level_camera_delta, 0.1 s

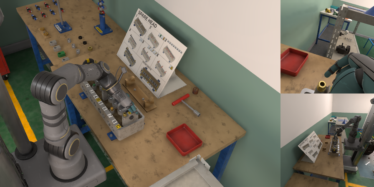R -8 937 828, 46 87 20, 39 0 -92, 26, tips 13 12 105, 13 67 105, 6 36 62. Base. Camera 1101, 1 72 70, 100 -2 0

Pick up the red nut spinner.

R500487499500500500501t500500500i500500500m500500500 B500500500
